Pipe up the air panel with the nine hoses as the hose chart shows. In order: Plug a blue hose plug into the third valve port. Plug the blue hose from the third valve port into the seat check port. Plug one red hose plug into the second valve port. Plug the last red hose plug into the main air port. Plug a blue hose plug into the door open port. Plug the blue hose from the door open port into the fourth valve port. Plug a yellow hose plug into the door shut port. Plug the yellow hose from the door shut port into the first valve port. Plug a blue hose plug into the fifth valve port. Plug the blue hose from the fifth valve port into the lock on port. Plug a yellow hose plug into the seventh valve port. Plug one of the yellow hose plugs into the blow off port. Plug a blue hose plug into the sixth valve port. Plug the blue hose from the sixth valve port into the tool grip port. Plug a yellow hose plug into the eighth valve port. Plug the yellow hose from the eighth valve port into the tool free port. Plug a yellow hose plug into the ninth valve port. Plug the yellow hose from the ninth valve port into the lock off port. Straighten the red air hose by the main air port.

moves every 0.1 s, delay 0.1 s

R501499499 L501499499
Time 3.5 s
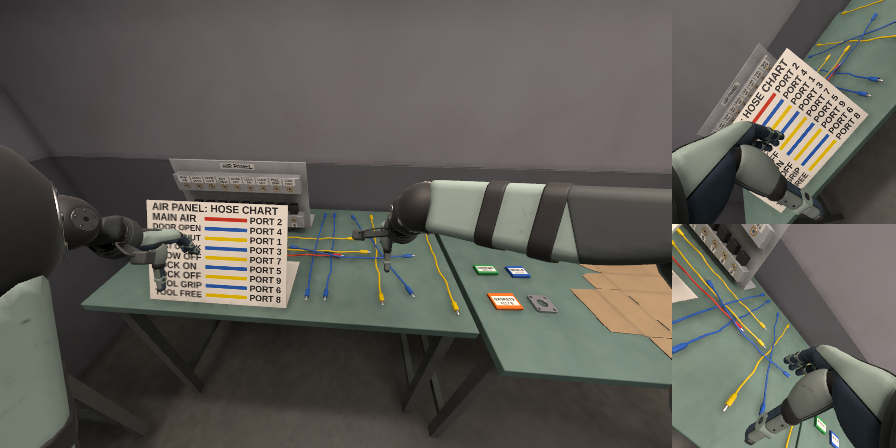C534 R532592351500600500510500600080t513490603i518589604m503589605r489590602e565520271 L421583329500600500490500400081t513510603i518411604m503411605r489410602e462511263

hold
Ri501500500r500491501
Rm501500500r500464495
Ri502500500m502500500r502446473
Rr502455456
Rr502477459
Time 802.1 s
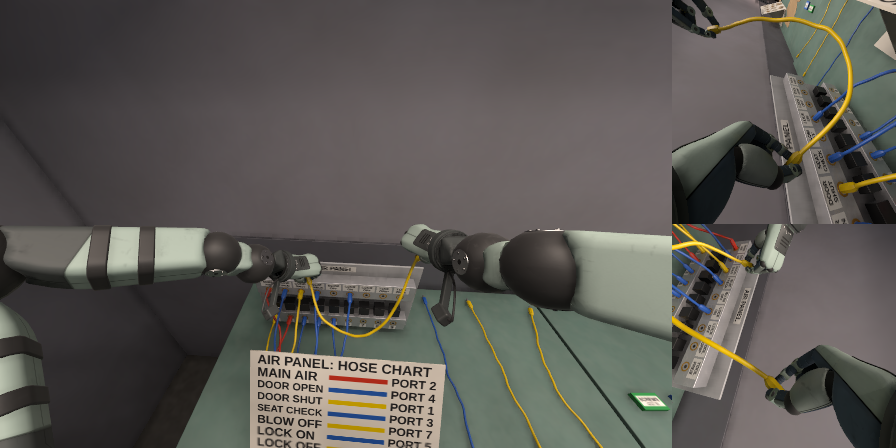C534 R545578336540575552431488571002t514529604i514551605m506538552r491537547e578510242 L484612347490590542407507463002t513470605i513448605m506462553r491464547e412538285

R489495499502494499500 L509514500497510498500
R489496499502494499500e508504507 L510513499497510498500
R489495499502495499500e507504507 L510513499498510498500
R487495499502495499500 L511513499498511498500
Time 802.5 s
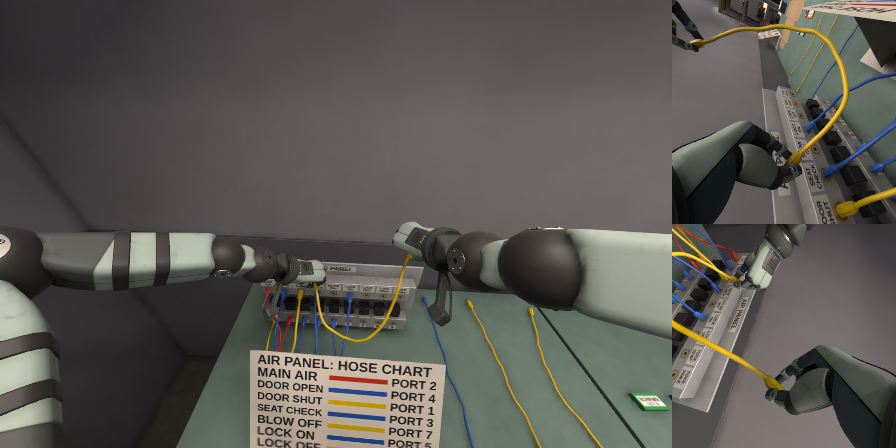C534 R540576336537573558424487564002t514529604i514551605m506538552r491537547e581511244 L488619347500592539403509479002t513470605i513448605m506462553r491464547e413544289

R487496499502495499500e504504508 L511514499498511498500
R486496499502494499500e507506511 L511514499497510498500
R486496499502494499500e509507512 L511515499497510498500
R486496499502495499500e507507513 L510516499498510498500
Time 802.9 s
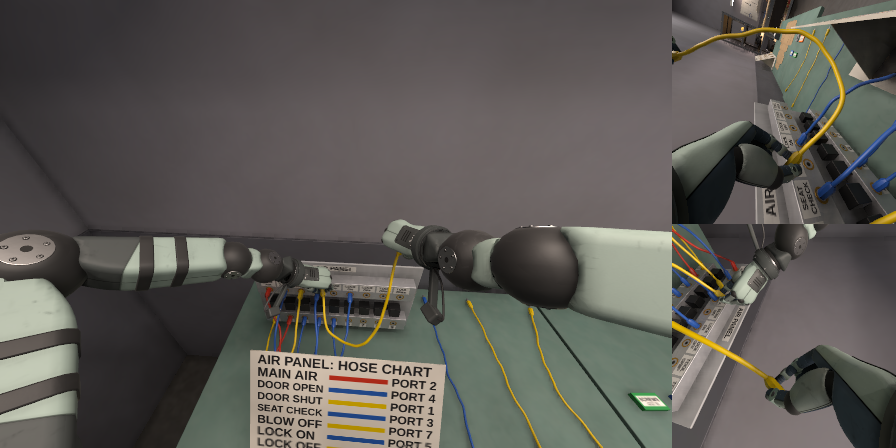C534 R534575336533570563419486558002t514529604i514551605m506538552r491537547e584513248 L493625347508593535401511494002t513470605i513448605m506462553r491464547e416549294

R486497499502495499500e506508514 L509518500498510498500
R485497499502494499500e506508515 L508519500498509499500
R485498500502495499500e504508515 L507520501498508499500
R486498500502495499500 L505521502
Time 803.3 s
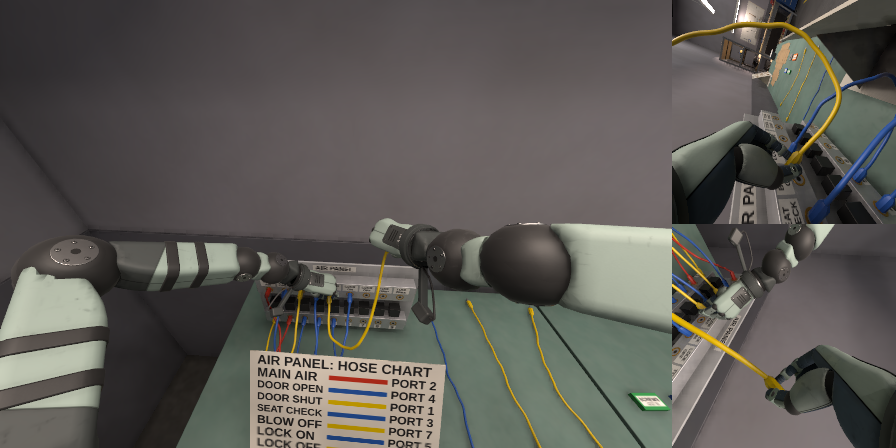C534 R528574336530568567415486552002t514529604i514551605m506538552r491537547e585516251 L496632347514594531401513506002t514470605i513448605m506462553r491464547e418553298

R488499499502496499500 L503520503
R491499498501497500500 L502515503500500500500
R493499498501498500500 L502510502
L501505500
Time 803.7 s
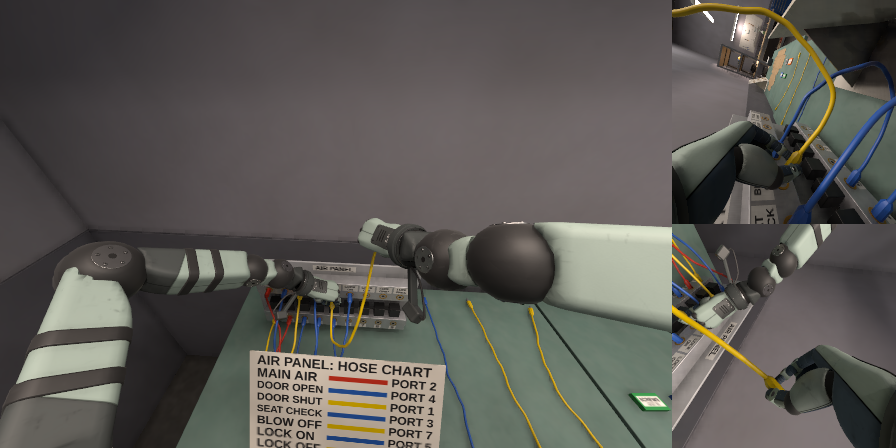C534 R523573337526567570412486546002t514529604i514551605m506538552r491537547e584516254 L498641349516594529401514510002t514470605i513448605m506462553r491464547e422559301

hold
L500500499
hold
L500499499
L500498499502500500500
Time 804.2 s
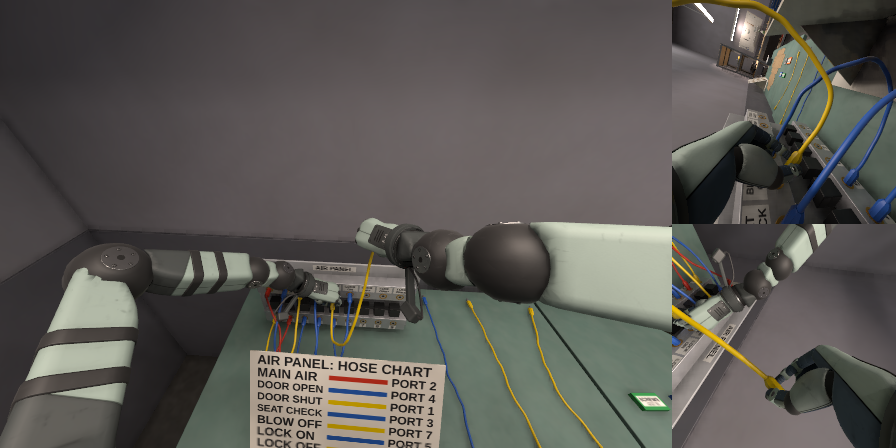C534 R522573337526566570412486546002t514529604i514551605m506538552r491537547e584516254 L498642349516594529401514509002t514470605i513448605m506462553r491464547e422560302

L500497500503500501500
L500496500503500501500
L501496500503499501500
L500498501503499500500
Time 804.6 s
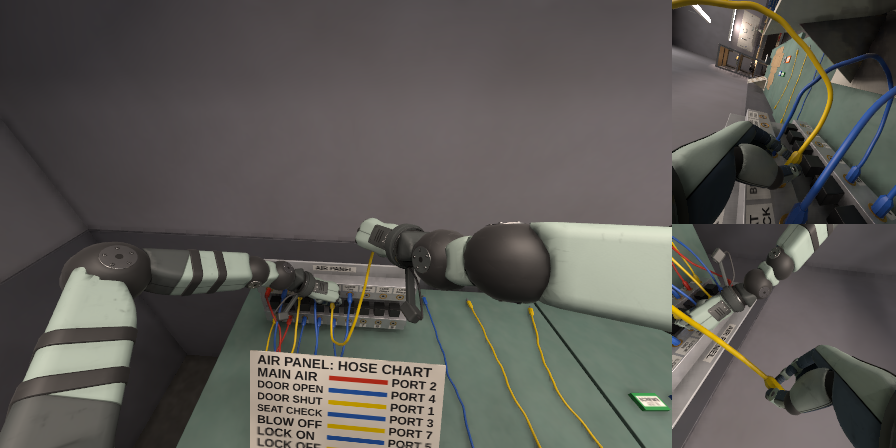C534 R522573337526566570412486546002t514529604i514551605m506538552r491537547e584516254 L498641350515593532401513510002t514470605i513448605m506462553r491464547e422559301

L500499501
L500499501
hold
L501499500
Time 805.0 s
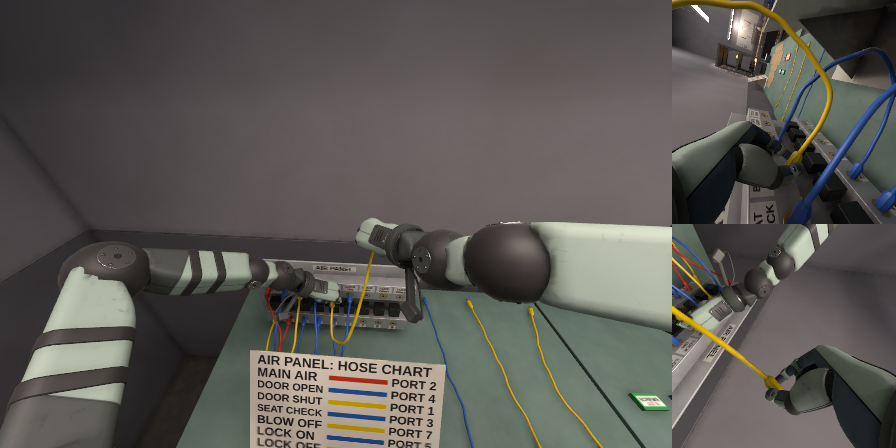C534 R522573337526566570412486546002t514529604i514551605m506538552r491537547e584516254 L498641351515593535401512509002t514470605i513448605m506462553r491464547e422559301

L500499501
L500499501
L500499501
hold
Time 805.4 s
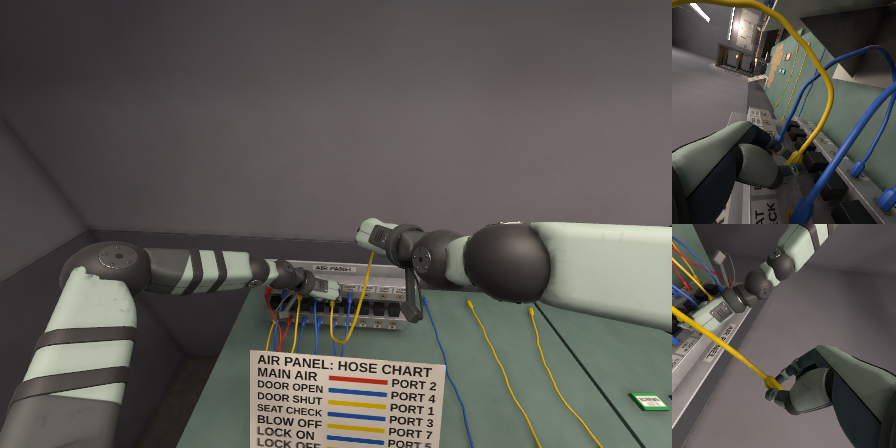C534 R522573337526566570412486546002t514529604i514551605m506538552r491537547e584516254 L498641352515593535401512509002t514470605i513448605m506462553r491464547e422559302

hold
hold
hold
R500500499
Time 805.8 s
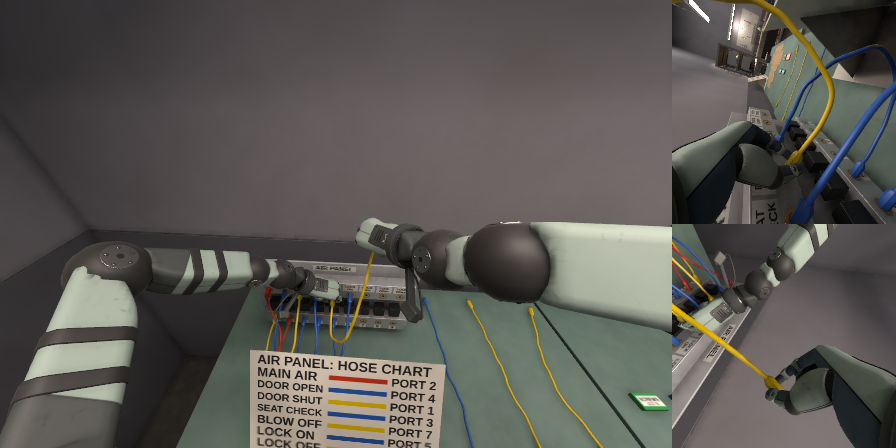C534 R522573337526566570412486546002t514529604i514551605m506538552r491537547e584517255 L498641352515593535401512510002t514470605i513448605m506462553r491464547e422559302

hold
L500499499502500500500
L500498500504500500500
L500498500505500500500
L500498500505500500500
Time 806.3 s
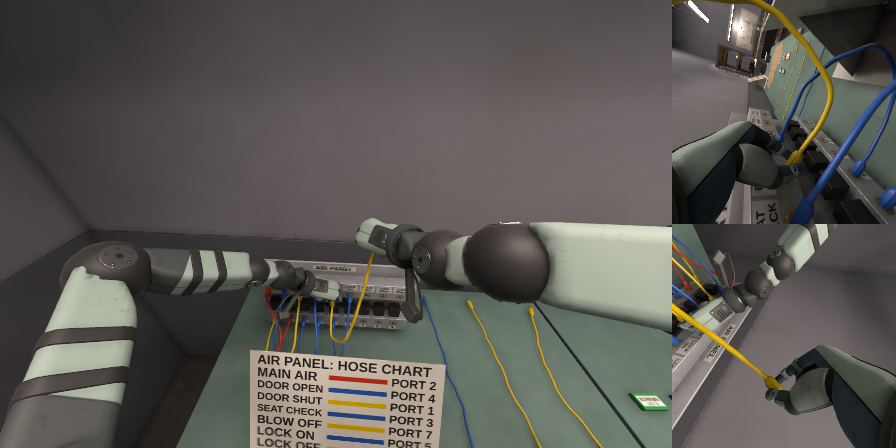C534 R522573337526566570412486546002t514529604i514551605m506538552r491537547e584517255 L498641352515592537401512510002t514470605i513448605m506462553r491464547e422559302

L499498500505500500500
L499497500506499500500
L500497500506499500500t499490497i501511497
L500497500506500500500
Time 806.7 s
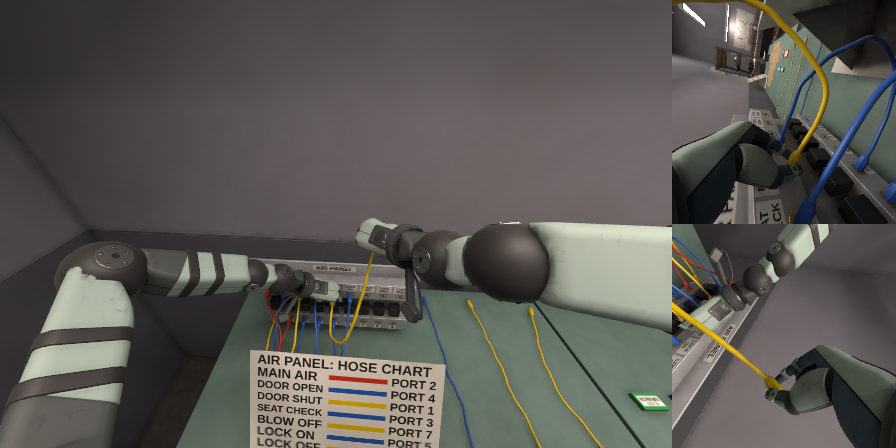C534 R522573337526566570412486546002t514529604i514551605m506538552r491537547e584517255 L498640352515588544401511511002t514470605i513448605m506462553r491464547e421558301

L499498500506500500500
L499498500505500500500
L499498500503500500500
hold
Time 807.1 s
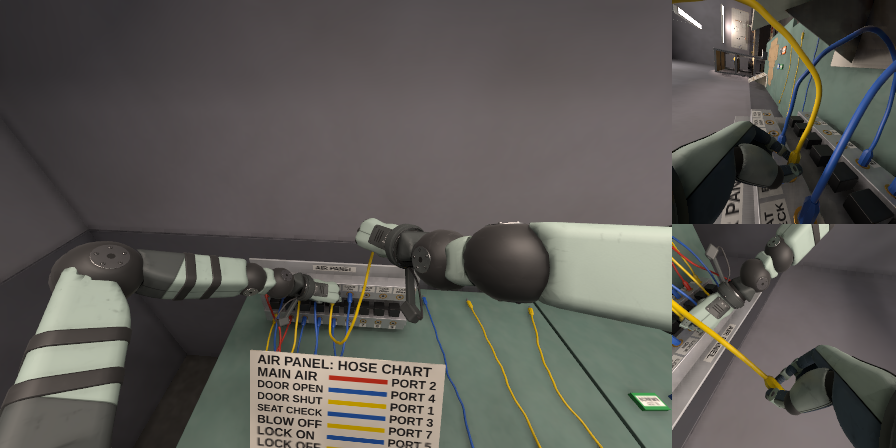C534 R522573337526566570412486546002t514529604i514551605m506538552r491537547e584517255 L498640352515585550401510512002t514470605i513448605m506462553r491464547e420558301

hold
hold
Lt499487495i502514495
Lt500478490i504523490m500501501r500500501
Lt502469484i506531483
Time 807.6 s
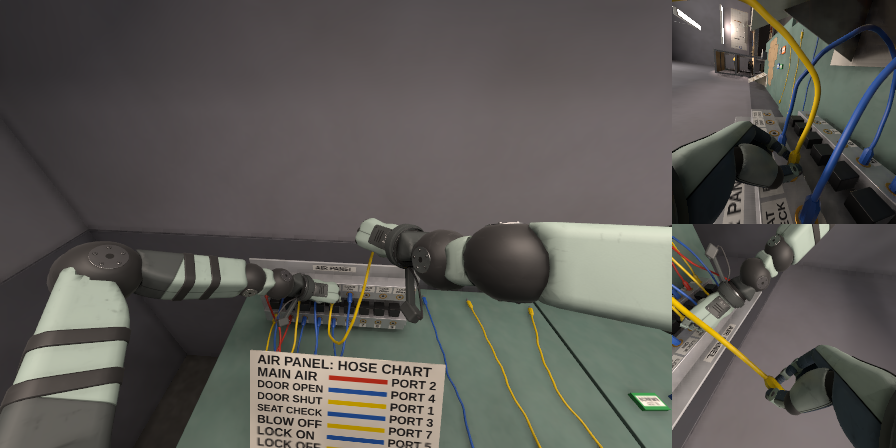C534 R522573337526566570412486546002t514529604i514551605m506538552r491537547e584517255 L498640352515585551401510512002t514470605i513449605m506462553r491464547e420558301

Lt503469483i507531482
Li506532482r500500499
L501499500i506531482m500499499
L501499501
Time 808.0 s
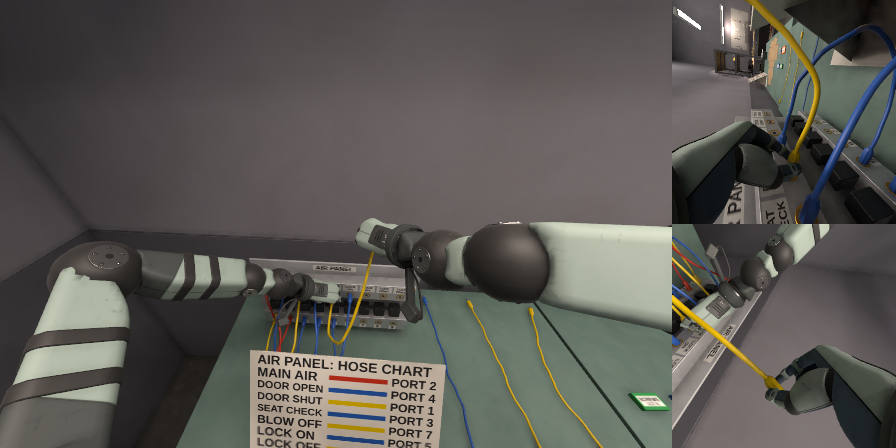C534 R522573337526566570412486546002t514529604i514551605m506538552r491537547e584517255 L498640352515585551401510512000t514469604i513449605m506463554r491464547e420558301

L500499502
L500499502
L500499502501499499500
L500499503
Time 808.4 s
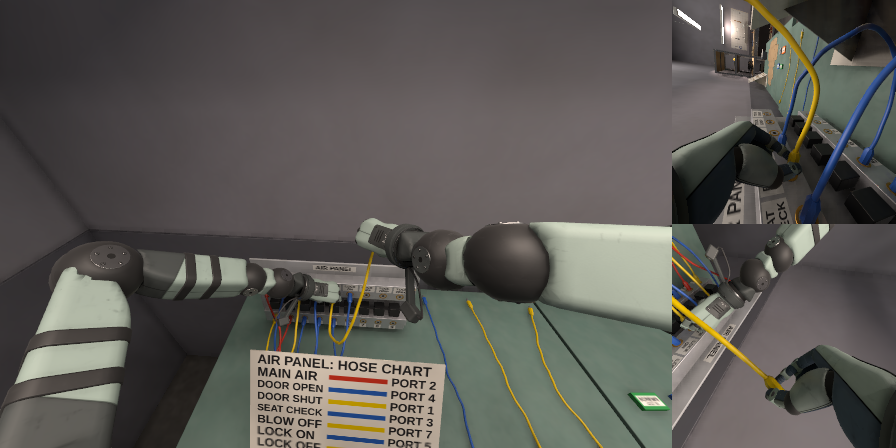C534 R522573337526566571412486546002t514529604i514551605m506538552r491537547e584517255 L498640353515585551401510512000t514468604i513449605m506462553r491464547e420558301

L500499503
L499499503
L499498503
L499499504
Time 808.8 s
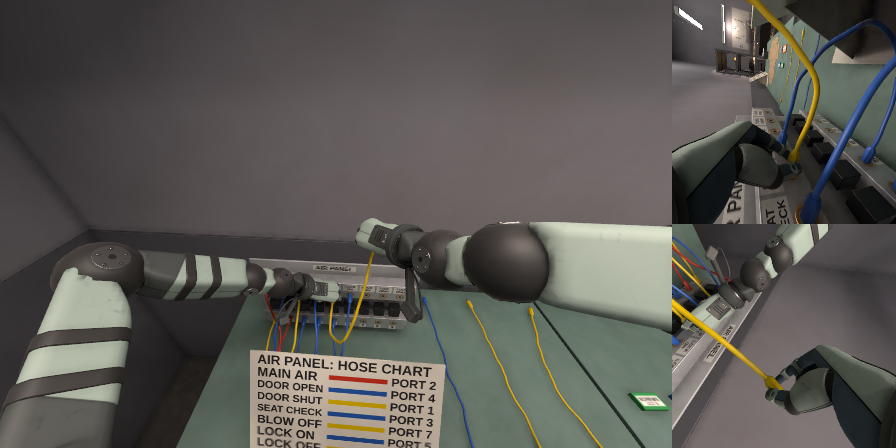C534 R522573337526566570412486546002t514529604i514551605m506538552r491537547e584517255 L498640353515585551401511511000t514468604i513449605m506462553r491464547e420558301

L500499505
L499499505t501470484e500504501
L499499505
L499499506
